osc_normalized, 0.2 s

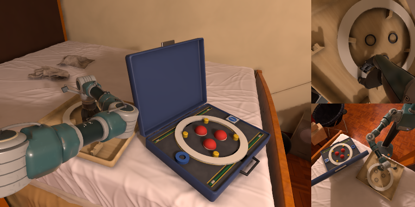R 543 -116 28, -67 1 -74, 74 -1 -67, 10, tips 15 33 125, 24 59 126, 6 58 126, -10 40 66, -21 39 60. Base. Camera -179 -452 648, 85 2 -53, 5 -100 4

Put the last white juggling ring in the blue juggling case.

[0.000, 0.000, 0.000, 0.000, 0.000, 0.000, 0.85, 0.000, 0.010, -0.005, -0.003, -0.014, -0.002, 0.000, -0.009, 0.000, 0.000, 0.000, 0.000, 0.000, 0.000, 0.000, 0.000, 0.000, 0.000]
